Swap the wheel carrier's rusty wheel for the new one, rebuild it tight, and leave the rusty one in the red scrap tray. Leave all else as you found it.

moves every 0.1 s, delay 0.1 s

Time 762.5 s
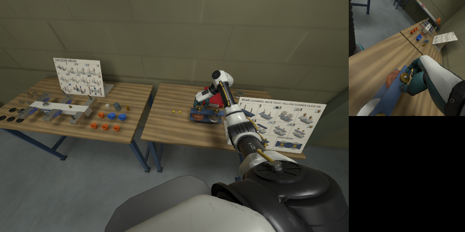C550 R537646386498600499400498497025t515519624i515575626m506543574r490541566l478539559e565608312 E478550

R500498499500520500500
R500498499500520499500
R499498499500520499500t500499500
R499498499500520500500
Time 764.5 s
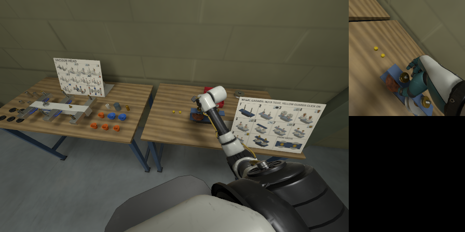C550 R538645387499600500486500599041t515508624i515585625m506543574r490541566l478539559e563626291 E478550

R500498499500518499500
R499498499500512500500
hold
hold
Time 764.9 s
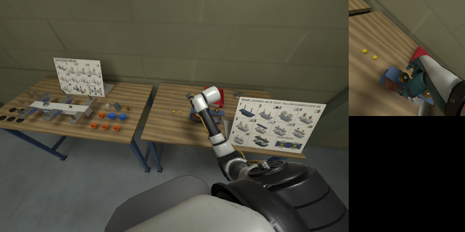C550 R538645387500600500510500599041t515508624i515585625m506543574r490541566l478539559e555628291 E478550

hold
hold
R499499495
R499500492
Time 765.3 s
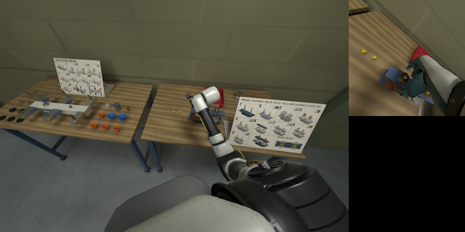C550 R538645387500600500511500599041t515508624i515585625m506543574r490541566l478539559e554628291 E478550

R499500490
R498499491
R498498493
R499498495
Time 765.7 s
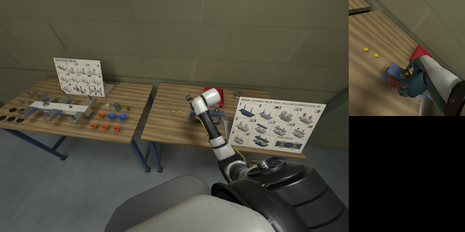C550 R538646383500600500511500599041t515508624i515585625m506543574r490541566l478539559e555629288 E478550

hold
R499498498
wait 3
R496499499
R493499498
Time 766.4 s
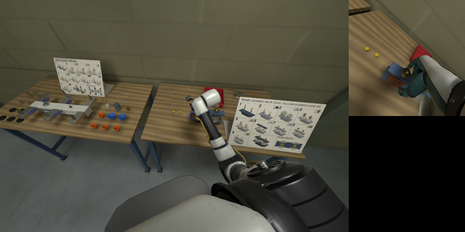C550 R538646382500600500511500599041t515508624i515586625m506543574r490541566l478539559e556630287 E478550

R492499497
R492499496
R492499494i501498500
R493499493i501497500
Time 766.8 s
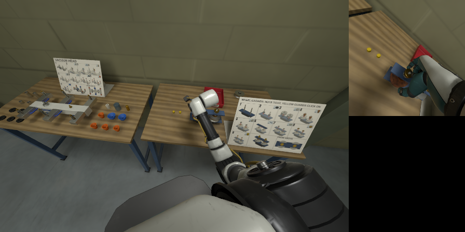C550 R535646382500600500511500599042t515508624i515588625m506543574r490541566l478539559e552631287 E478550

R495499492i501497500
R496499491i500496500
R497498491
R498498491i499494500
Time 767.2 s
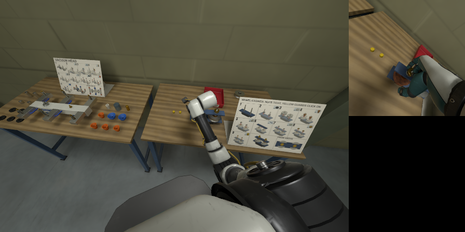C550 R533646379499600500511500599043t515508624i516588625m506543574r490541566l478539559e550632285 E478550

hold
Ri499493500
hold
Ri498495500
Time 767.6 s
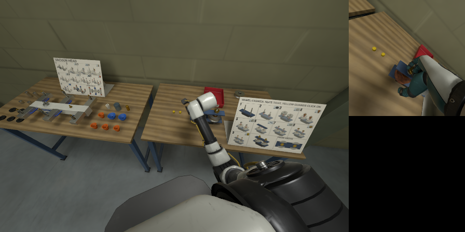C550 R532646377499600500510500599041t515508624i516586625m506543574r490541566l478539559e550633284 E478550

hold
hold
R502498495
R503498492i499498500
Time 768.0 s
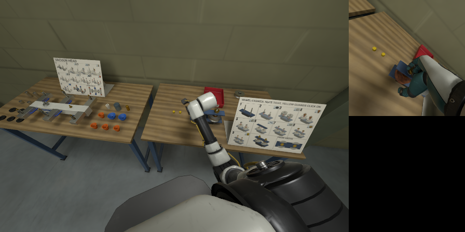C550 R532646377499600500510500599040t515508624i515583625m506543574r490541566l478539559e550633284 E478550

R504498491i498499500
R505498492
R507498492
R508498494i497501500
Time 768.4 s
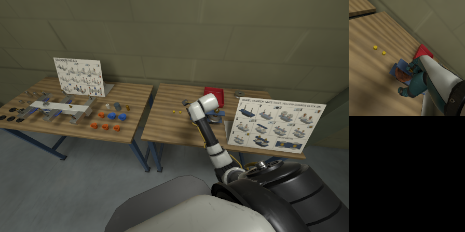C550 R533646375499600500510500600039t515508624i516582626m506543574r490541566l478539559e553633282 E478550

R508498496i498503499
R507498497i498505499
R505498499i499506499
Ri499507500
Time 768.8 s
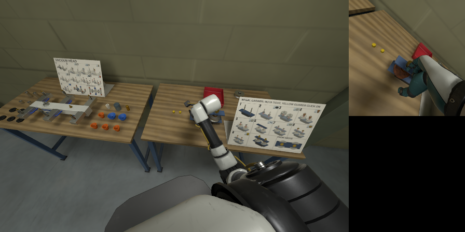C550 R536646373499600500510500599038t515509624i515580625m506543574r490541566l478539559e557632280 E478550

Ri499508500
hold
Ri499509500
R501499502i499509500
R504499502i499510500
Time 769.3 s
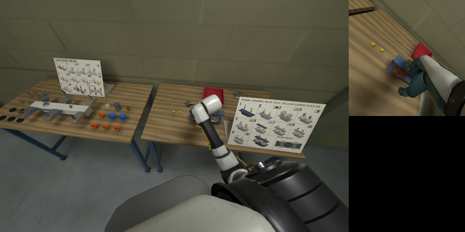C550 R536646373500600500510500599039t515509624i514582625m506543574r490541566l478539559e558632280 E478550

R507499503i499511499
R508499504
R507499506i500512499
R506499507i500512499
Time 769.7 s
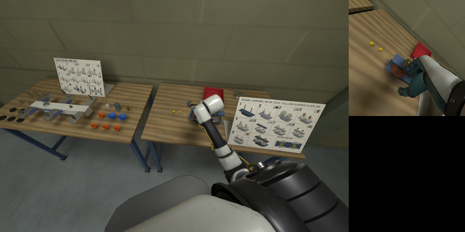C550 R539646373500600500510500599039t515509624i514582626m506543574r490541566l478539559e561631281 E478550

R503499507i500512499
R501498508i501511499
R499498509
R499498509
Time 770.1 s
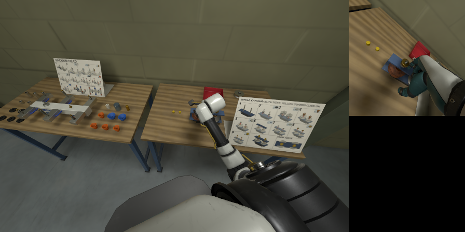C550 R541646375500600500511500599042t515508624i514588625m506543574r490541566l478539559e563630282 E478550

R498498508i502503499
R497498507i502500500
R495498507i502497500
R495498506i501495501
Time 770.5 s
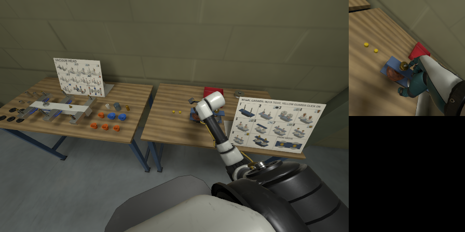C550 R541645378500600500511500599045t515508624i515594624m506543574r490541566l478539559e562629284 E478550

R495498505i501495501
R494498504i501494501
R493498503i501494500
R491498502i501494500
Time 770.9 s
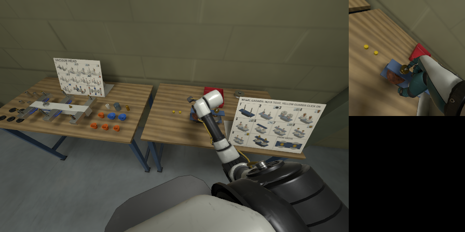C550 R539645380500600500511500599043t515508624i515590625m506543574r490541566l478539559e558630286 E478550

R491498500i501494500
R491498499
R492498497i501493500
R492498496i501492501
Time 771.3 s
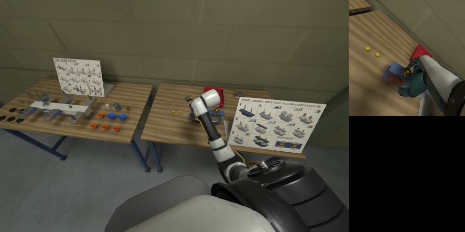C550 R536645381500600500511500599043t515508624i515589625m506543574r490541566l478539559e554630286 E478550

R493499494
R494499494i500491501
R495499493
R496499492i500491500
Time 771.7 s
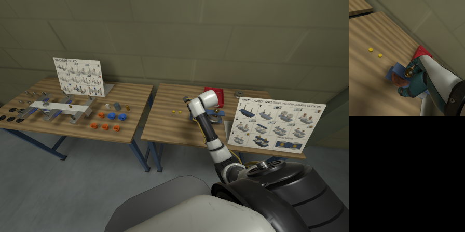C550 R534645380500600500511500599042t515508624i516588626m506543574r490541566l478539559e552631286 E478550

R498499491
R500499491i499492499
R501499491
R502499490
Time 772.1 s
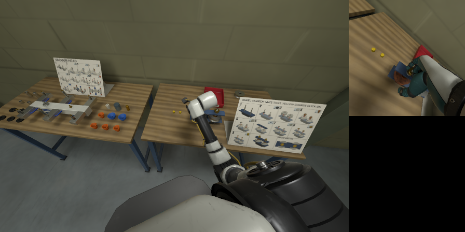C550 R533645378499600500510500599040t515508624i517584626m506543574r490541566l478539559e551632284 E478550

R504498490i498496500
R505498491i498498500
R506498493i497501500
R506499494i498504500
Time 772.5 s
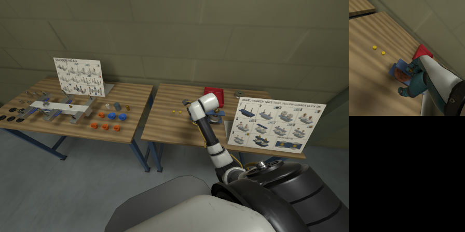C550 R533645375499600500510500599037t515508624i516579625m506543574r490541566l478539559e553633282 E478550

R506499495i498505500
R507499496i498506500
R508498498i498507500
R508498500i498508500
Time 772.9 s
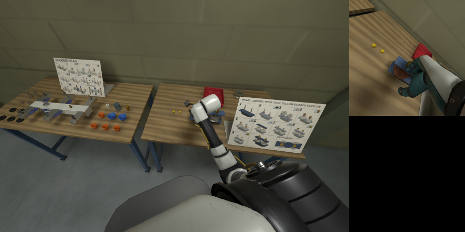C550 R536645373499600500510500599038t515509624i515579625m506543574r490541566l478539559e557632281 E478550

R507498501i499508500
R507499502i499509500
R506499504i500509499
R505499505i500510499
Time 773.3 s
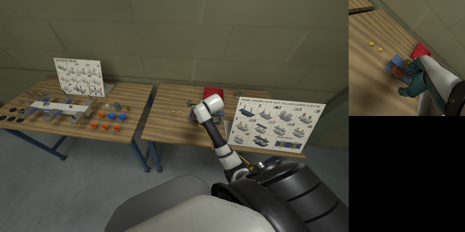C550 R539645373499600500510500599039t515509624i514581626m506543574r490541566l478539559e561631281 E478550

R504499506i500510499
R503499507i500511499
R501499509
R499499509
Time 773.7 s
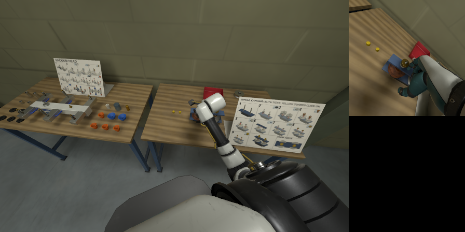C550 R541645375500600500511500599041t515508624i514585625m506543574r490541566l478539559e563630282 E478550

R498498508i502505500
R497498507i502503500
R496498506i502500500
R495498506i502498501
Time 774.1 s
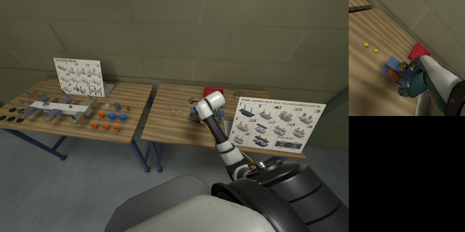C550 R541645378500600500511500599044t515508624i514592625m506543574r490541566l478539559e562629284 E478550

R495498505i501496501
R495499503i501495501
R494499502i501495500
R493499501i501495500
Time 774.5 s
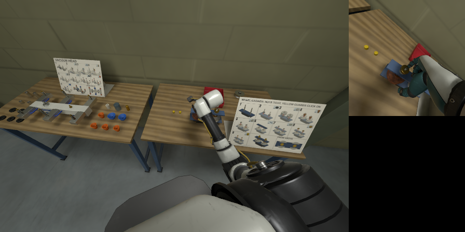C550 R539645380500600500511500599044t515508624i515590625m506543574r490541566l478539559e559629286 E478550

R493498500i501494500
hold
Ri500493500
hold
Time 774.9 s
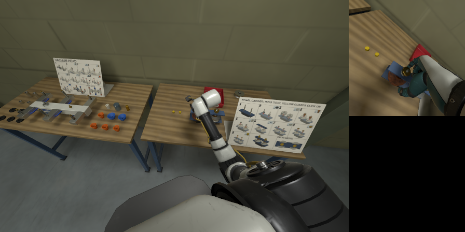C550 R537645381500600500511500599043t515508624i515589625m506543574r490541566l478539559e556630286 E478550

Ri501492501
Ri501492501
R495498497i501491501
R490498496i501490500
R488499495
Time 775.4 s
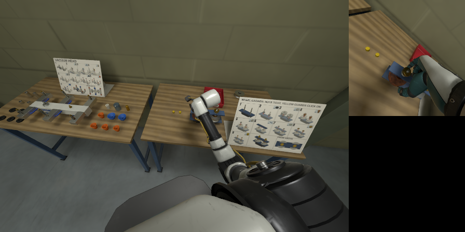C550 R537645381500600500511500599043t515508624i514589625m506543574r490541566l478539559e555630286 E478550

R490499492i502489500
R493498489i501489500
R496498488i501489500
R499499487i500490500
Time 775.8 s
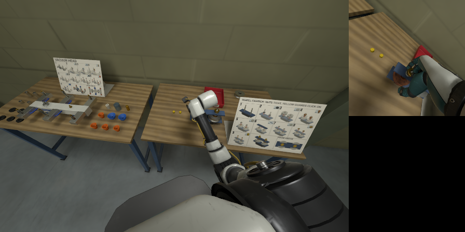C550 R533645379499600500510500599041t515508624i517585626m506543574r490541566l478539559e551632285 E478550

R502499487i499493499
R504499488i498497499
R507498490i498501500
R507498493i499507500
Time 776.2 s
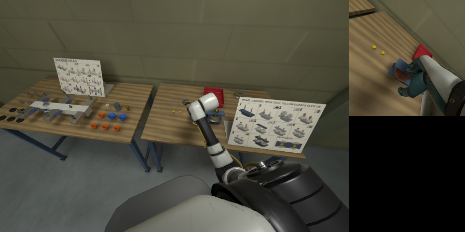C550 R534645375499600500511500599036t515509624i515577625m506543574r490541566l478539559e552633282 E478550

R508498495i500508500
R510499498i499509500
R510499501i499509500
R509499504i499510500
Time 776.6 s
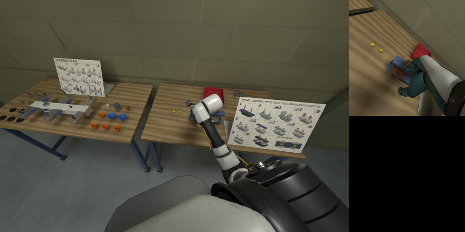C550 R538645373499600500510500599038t515509624i516580625m506543574r490541566l478539559e559632281 E478550

R508499507
R506500510i499512500
R504500512i499512500
R500500512i500512499
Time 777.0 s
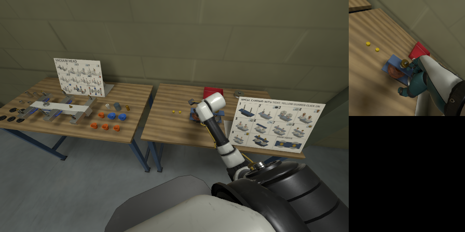C550 R541645376500600500511500599040t515508624i514583626m506543574r490541566l478539559e563630283 E478550

R496499512
R493498511
R493498509i501497500
R492498505i501493501
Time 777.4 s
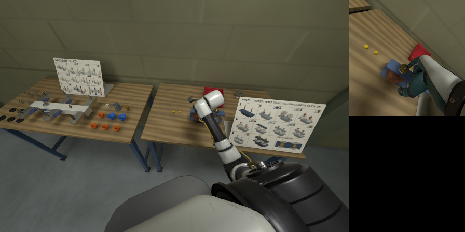C550 R540645380499600500511500599045t515508624i514593625m506543574r490541566l478539559e561629285 E478550

R490498503
R489498500i500495500
R489498498i500495500
R490498495
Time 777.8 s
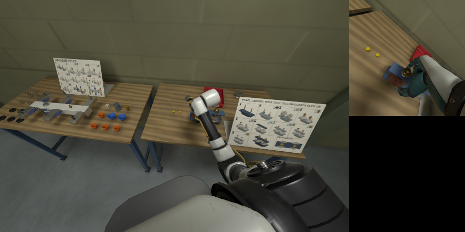C550 R536645381500600500511500599043t515508624i514589625m506543574r490541566l478539559e555630287 E478550

R490498492i501494500
R492498490i501493500
R494498488i501492501
R498498487i500491501
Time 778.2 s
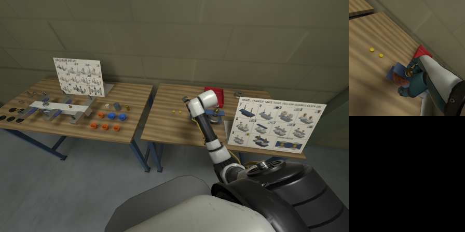C550 R533645379500600500511500599043t515508624i515589625m506543574r490541566l478539559e551632285 E478550

R501499487i500491500
R505499488i499492500
R507499489
R510498492i498498500
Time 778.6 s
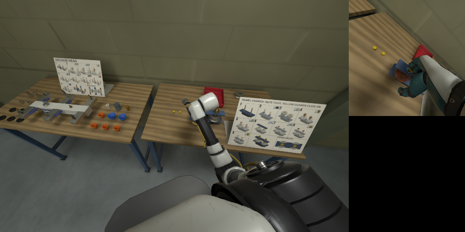C550 R533645375499600500510500599039t515508624i517580626m506543574r490541566l478539559e552633283 E478550

R510499494i498501500
R510498498i499503500
R509499500i499505500
R509498503i500506500
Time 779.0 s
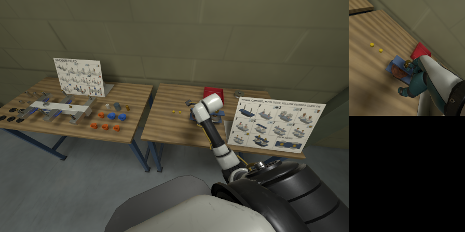C550 R538645373500600500511500599038t515509624i515579626m506543574r490541566l478539559e558632281 E478550

R508498506i500507500
R506499508i500507500
R503499509i500507500
R499499510i501505499
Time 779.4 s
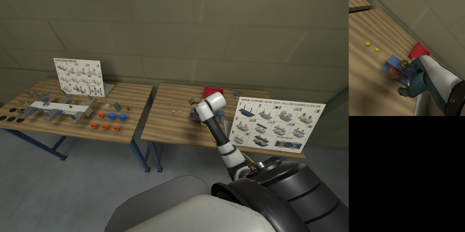C550 R541645376500600500511500599040t515509624i514584626m506543574r490541566l478539559e563629282 E478550

R497498511
R494499509i501502500
R492499507
R490498505i501498500
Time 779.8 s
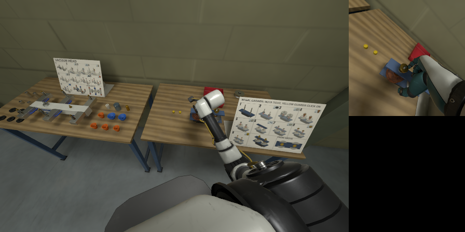C550 R540645379499600500511500599043t515508624i514589625m506543574r490541566l478539559e561629285 E478550

R489497503i501496500
R489498501
R489499498i501496501
R491498495i501495501
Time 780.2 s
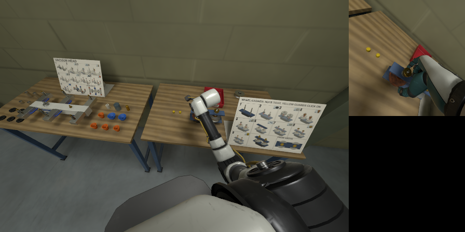C550 R536644381499600500511500599043t515508624i515589625m506543574r490541566l478539559e555630287 E478550

R491498493i500495501
R493498491i500495500
R495499489i499494500
R499498488
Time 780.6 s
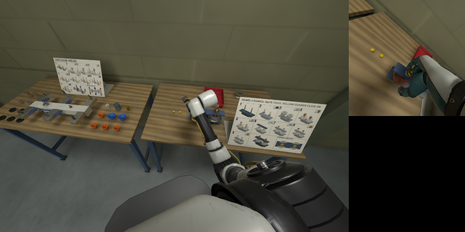C550 R533644379499600500510500599042t515508624i517586626m506543574r490541566l478539559e551632286 E478550

R502498488i498496500
R505497489
R507497490i498501500
R508498493i498504499
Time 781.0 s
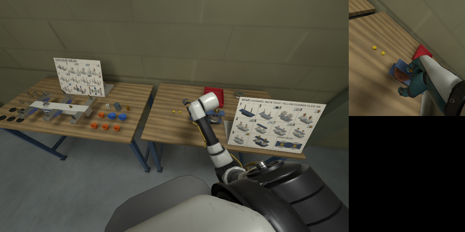C550 R533644375499600500510500599038t515508624i516580626m506543574r490541566l478539559e552633283 E478550

R508499495
R509498498i499505499
R509498501i499506500
R509498504i500507500
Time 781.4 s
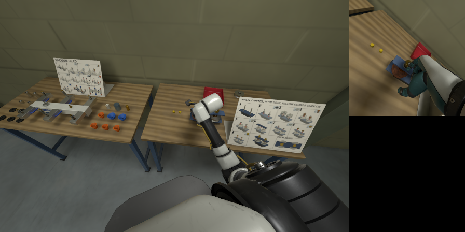C550 R538644373500600500511500599039t515509624i514581625m506543574r490541566l478539559e558632281 E478550

R508499506
R505499509i501508500
R503499511
R500499511
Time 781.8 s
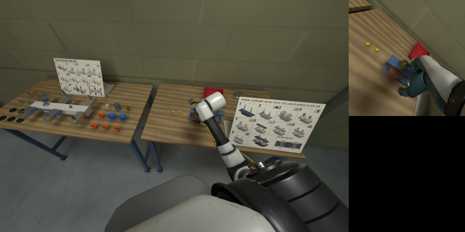C550 R541644375500600500511500599041t515509624i514585625m506543574r490541566l478539559e563630283 E478550

R497499510
R494498509i501500501
R492498507i501498501
R491498505i501497501
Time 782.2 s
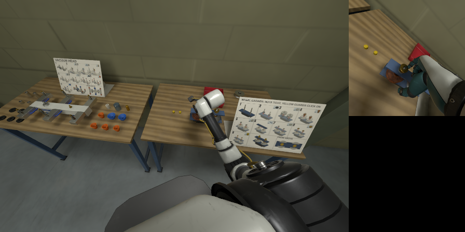C550 R540644380499600500511500599043t515508624i515590625m506543574r490541566l478539559e561629285 E478550

R491498504i501496500
R493499502i501496500
Ri501496500
Ri500496500
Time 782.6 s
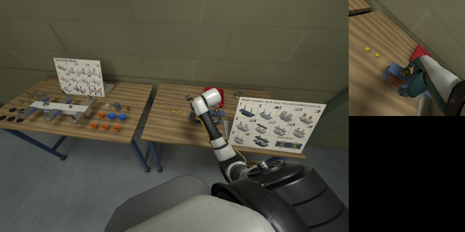C550 R537644381500600500511500599042t515508624i516588626m506543574r490541566l478539559e556630287 E478550

Ri500496500
Ri500495500
R497498498i500495500
R493498497
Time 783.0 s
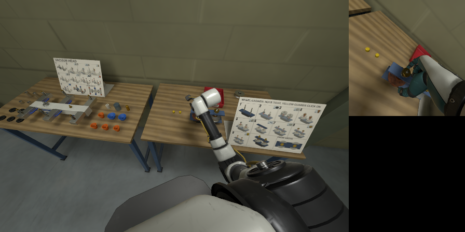C550 R537644381500600500511500599042t515508624i516587625m506543574r490541566l478539559e556630287 E478550

R490498495
R490498493i500494500
R492499490
R495499489i499498500
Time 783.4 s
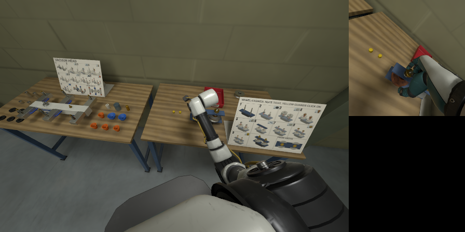C550 R534644380500600500511500599041t515508624i516585625m506543574r490541566l478539559e552631287 E478550

R497499488
R500499488
R503499488
R506499489i498498500
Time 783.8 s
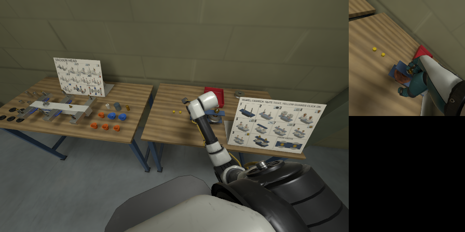C550 R533644376499600500510500599040t515508624i516584626m506543574r490541566l478539559e551632284 E478550

R508499492
R509499495i498503500
R509499497i498504500
R510499499i499505499
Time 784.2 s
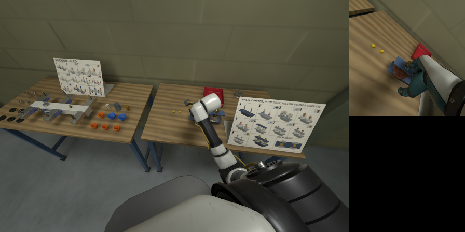C550 R536644373500600500510500599038t515509624i515580626m506543574r490541566l478539559e556632281 E478550

R509499502i499506499
R508498505i500507500
R507498508i500507500
R505498510i501507500
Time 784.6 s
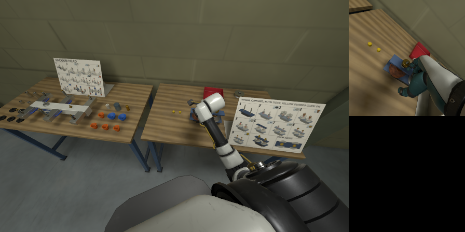C550 R540644374500600500511500599040t515509624i513583625m506543574r490541566l478539559e562630282 E478550

R502498511i501505500
R499498511
R496498509i502501500
R494498508
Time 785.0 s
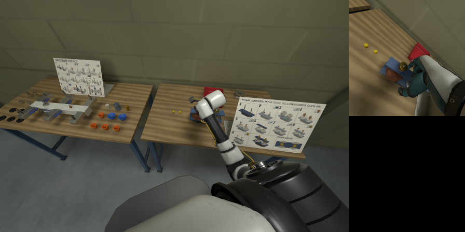C550 R541644378500600500511500599043t515508624i514589625m506543574r490541566l478539559e563629284 E478550

R492499506i501499500
R490499505i501497500
R489498503
R489498499i500496501
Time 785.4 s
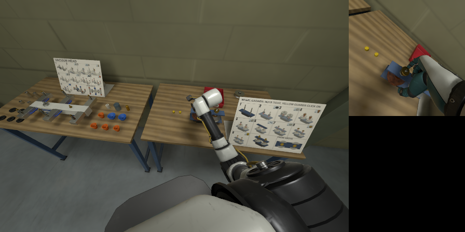C550 R538644381499600500511500599043t515508624i515589625m506543574r490541566l478539559e557629287 E478550

R489498496i500496501
R490499493i500495501
R491499491i500494500
R494499489i500493500
